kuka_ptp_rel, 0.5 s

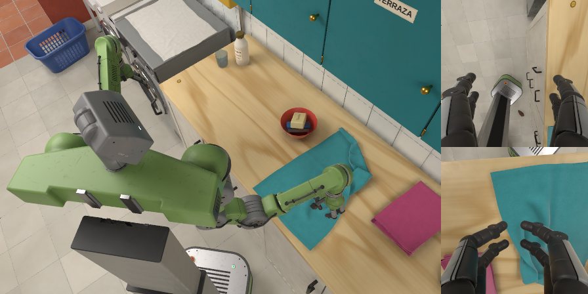R joints 67 -12 52 76 110 159 -1, 232 -557 128, 0 0 -100, 73 69 0, 21, tips 19 -19 146, 18 18 146, -18 18 146, -18 -18 146. L joints 13 31 70 15 114 156 -132, 605 314 316, 0 0 -100, 60 -80 0, 126, tips 18 74 147, 18 -74 147, -18 -74 147, -18 74 147. Torso joints 839. Camera -333 -422 1395, 52 21 -83, 18 -97 -14

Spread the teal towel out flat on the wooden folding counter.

R: PTP_REL {A1 -6.90, A2 24.02, A3 -9.63, A4 -14.52, A5 0.54, A6 -0.58, A7 7.43}
R: GRIP(22.9)
R: SET_thumb({thumb_x 0.0, thumb_y -0.8, thumb_z 1.0})
R: SET_index({index_x 0.0, index_y 2.0, index_z 1.1})
R: SET_middle({middle_x 0.0, middle_y 1.9, middle_z 1.1})
R: SET_ring({ring_x 0.0, ring_y -2.0, ring_z 1.1})
L: PTP_REL {A1 0.01, A2 -0.11, A3 0.18, A4 -0.03, A5 -0.04, A6 0.05, A7 -0.05}
